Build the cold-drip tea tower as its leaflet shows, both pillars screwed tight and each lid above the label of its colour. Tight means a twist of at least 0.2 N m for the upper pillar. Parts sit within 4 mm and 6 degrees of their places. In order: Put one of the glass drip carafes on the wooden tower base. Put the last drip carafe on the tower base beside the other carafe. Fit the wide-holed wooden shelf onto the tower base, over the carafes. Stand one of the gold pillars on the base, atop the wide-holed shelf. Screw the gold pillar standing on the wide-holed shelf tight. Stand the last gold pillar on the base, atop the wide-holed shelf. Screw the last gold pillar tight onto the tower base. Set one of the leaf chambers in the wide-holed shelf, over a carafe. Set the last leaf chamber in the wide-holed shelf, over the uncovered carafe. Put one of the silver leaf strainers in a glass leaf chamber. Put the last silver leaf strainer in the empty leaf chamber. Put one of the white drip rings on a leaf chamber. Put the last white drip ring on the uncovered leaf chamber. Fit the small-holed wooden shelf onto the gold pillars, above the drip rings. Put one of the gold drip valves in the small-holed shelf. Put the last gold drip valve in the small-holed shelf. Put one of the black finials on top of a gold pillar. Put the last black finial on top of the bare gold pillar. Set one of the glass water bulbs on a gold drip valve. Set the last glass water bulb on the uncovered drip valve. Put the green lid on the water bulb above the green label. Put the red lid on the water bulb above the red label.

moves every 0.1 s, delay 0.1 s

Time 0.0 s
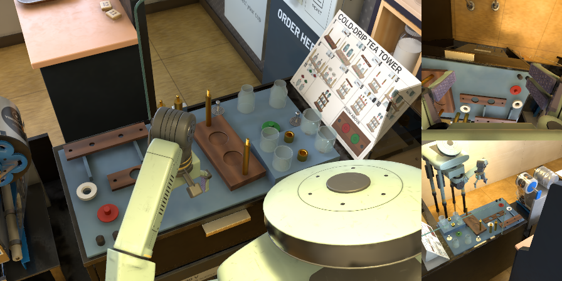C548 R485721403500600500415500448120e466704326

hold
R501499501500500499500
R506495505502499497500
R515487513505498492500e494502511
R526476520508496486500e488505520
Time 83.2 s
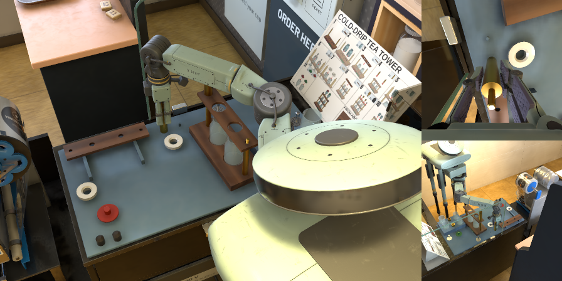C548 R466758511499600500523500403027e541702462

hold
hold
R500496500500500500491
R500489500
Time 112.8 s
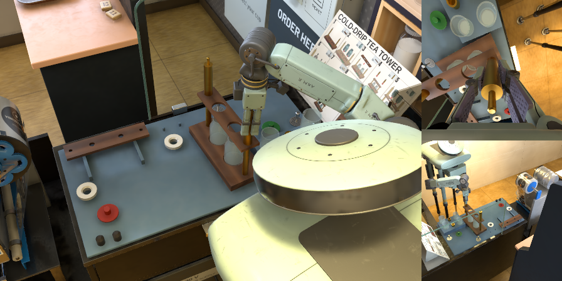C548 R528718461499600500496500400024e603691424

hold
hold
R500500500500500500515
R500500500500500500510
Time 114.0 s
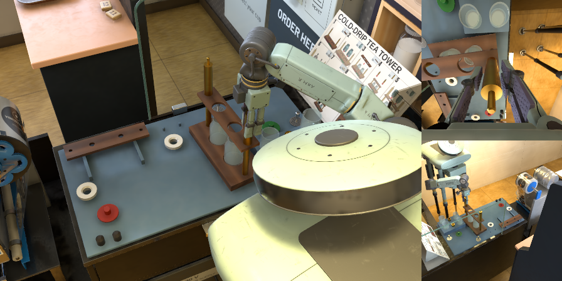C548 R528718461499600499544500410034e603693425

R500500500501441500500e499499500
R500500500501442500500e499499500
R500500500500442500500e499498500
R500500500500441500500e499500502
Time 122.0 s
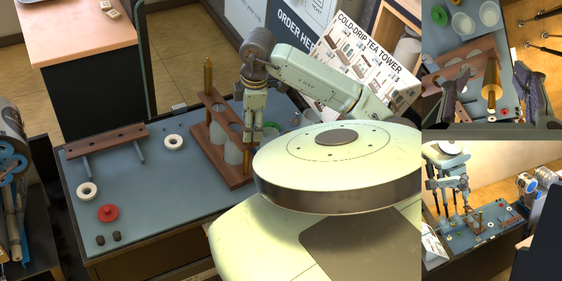C548 R528719461499600500511500401078e603692424

R513495501
R522492503
R527492504e511501484
R528499504500494499500e512502482
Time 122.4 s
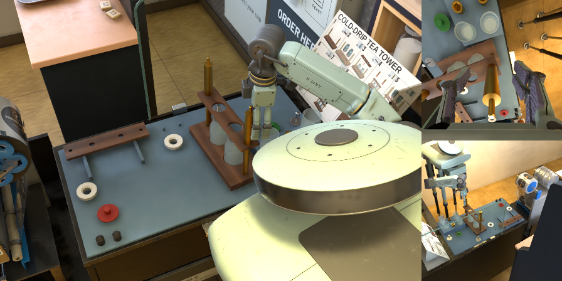C548 R535716462499600500511500401078e606692421

R527509504501485498500e512502481
R527519505501476496500e513505482
R527525505502469494500e513507482
R524531505503465494500e513508481
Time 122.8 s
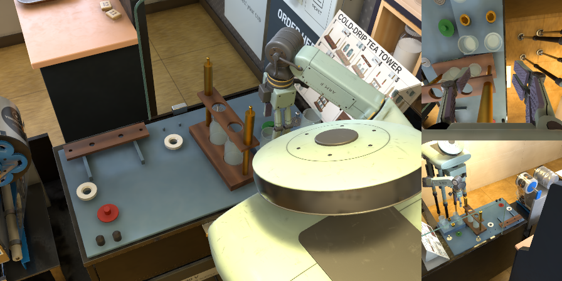C548 R546721464502600501535500406078e611693413

R520533505504464495500e513509480
R515534503504466495500e512509481
R510534502504469496500e512517487
R505530501503477497500
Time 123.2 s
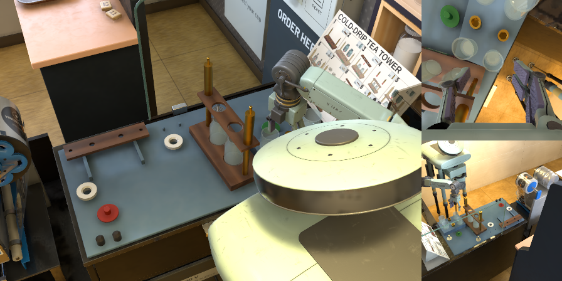C548 R554735465507599508576500435078e616697405

R502523500502488499500
R501514500
R500505500
hold
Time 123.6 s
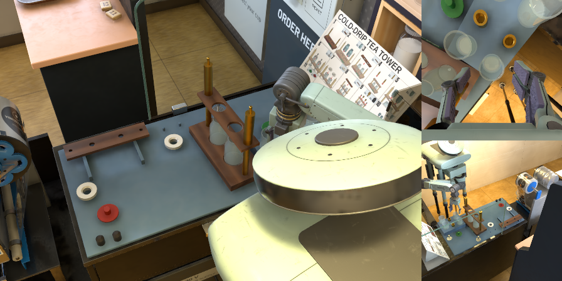C548 R555743465507599512585500448078e619703403

hold
R500507500
R501515501
R501521501
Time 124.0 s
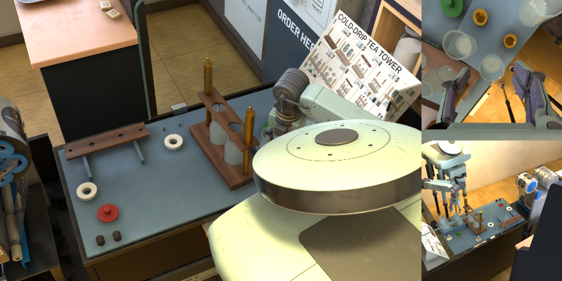C548 R555745465507599512585500447078e619704403

R500520500
R500513499
hold
hold
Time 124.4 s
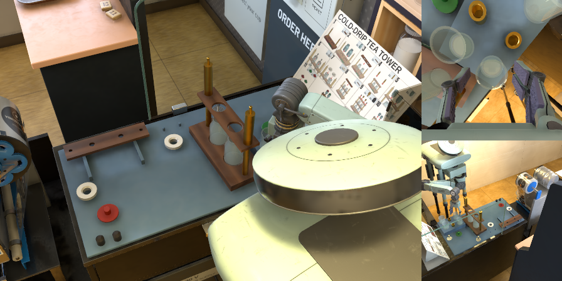C548 R555752465507599512585500447078e620707403

hold
R500500500500499500467
hold
hold
hold
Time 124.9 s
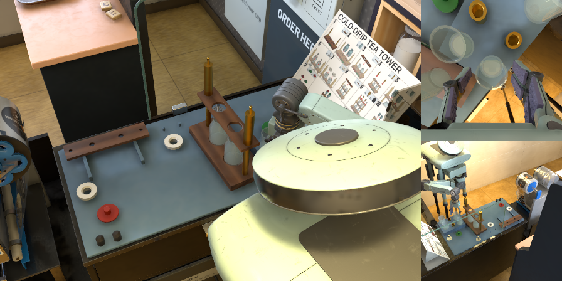C548 R555752465507599512586500448071e620707403

hold
hold
hold
hold
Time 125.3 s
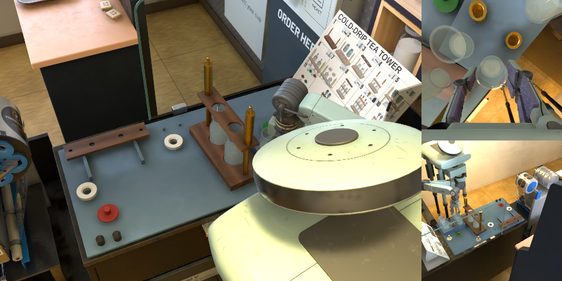C548 R555752465507599512586500448053e620707403

hold
hold
R500495500
R500488500
R500480500
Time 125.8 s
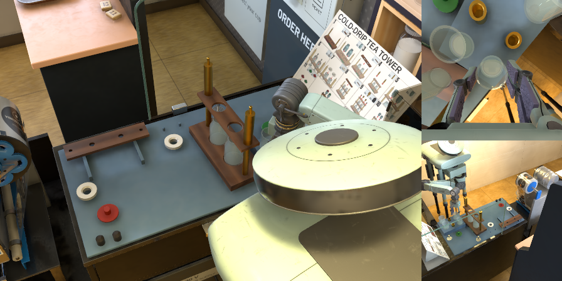C548 R555751465507599512586500448053e620707403

R500473500
R500465501
R500456500
R499449500
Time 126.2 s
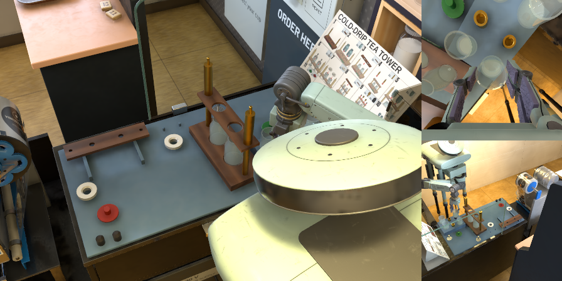C548 R555741466507599512586501448053e619702403

R497444502e487476508
R492446506500497499500e485482518
R486450510500490499500e482490529
R479463514500481500500e481496534
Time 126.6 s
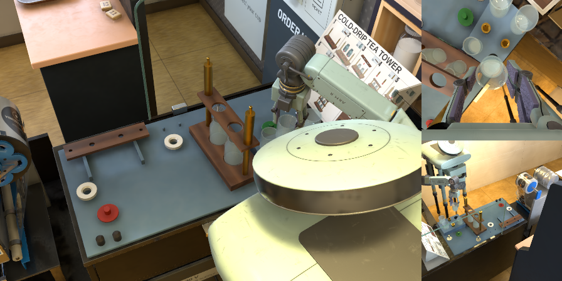C548 R554718467507599512586500449053e614693406

R473475519500471500500e480500537
R467486521500465500500e479497533
R464494521500464500500e479499530
R461497516500464500500e478497526
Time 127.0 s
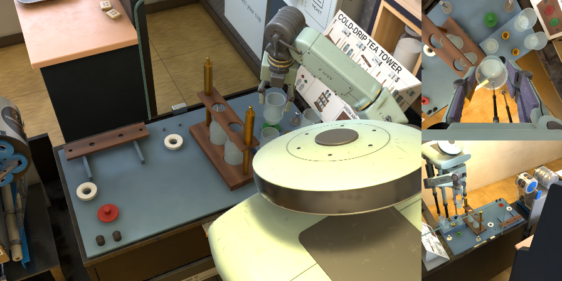C548 R543707474502599513599500484053e606691421

R460500509500465500500e480498523
R461503500501468500500e483497517
R465505493501474501500e488497511
R475509491500483501500e495498504
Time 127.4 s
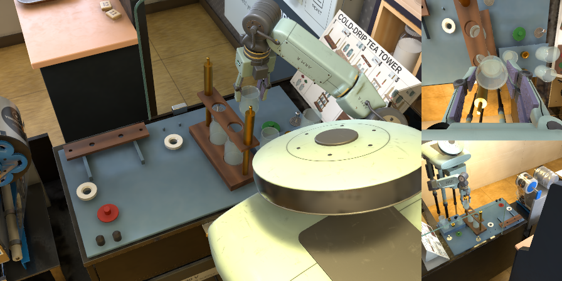C548 R527706478496599512594500533053e597690431

R488512494
R497512498500498500500
R500506500
hold
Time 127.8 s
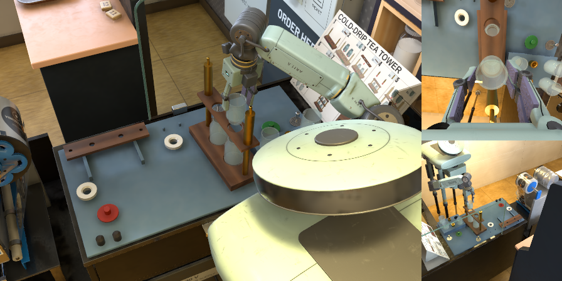C548 R520711476494599512588500548053e596690432

hold
R500501500
R500503499
R500505499500500501500
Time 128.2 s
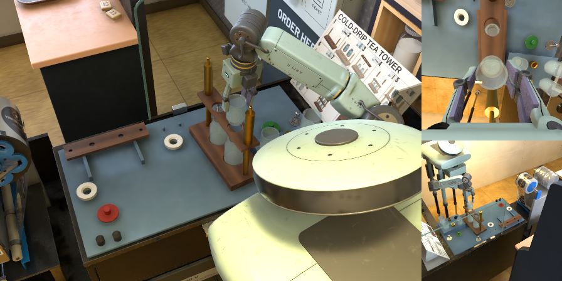C548 R520711476494599512588500548053e596690432

R501505500
R501506500
R500506500
R500506500
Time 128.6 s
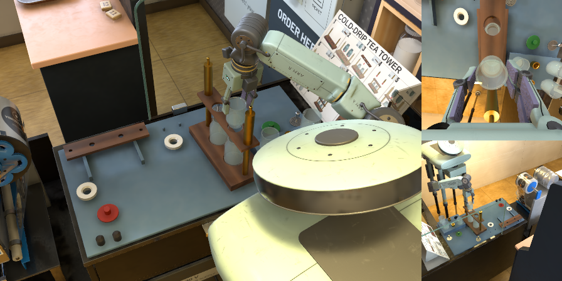C548 R520714475493599512588501548053e597692432

R500506500
R500506500
R500505500
R500505500
